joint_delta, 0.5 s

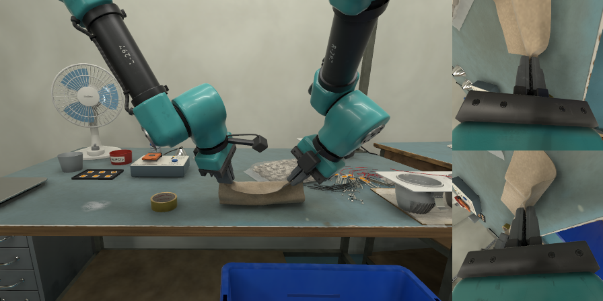R joints -1 57 72 25 43 -3, 762 -146 83, 17 59 -79, -20 -76 -62, 2. L joints -17 52 113 -110 28 36, 673 0 84, 50 1 -87, -86 -13 -49, 2. Camera 223 -285 277, 82 52 -23, 53 -85 1

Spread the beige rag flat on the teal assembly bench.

R513503532494482472498 L498523518441520569499
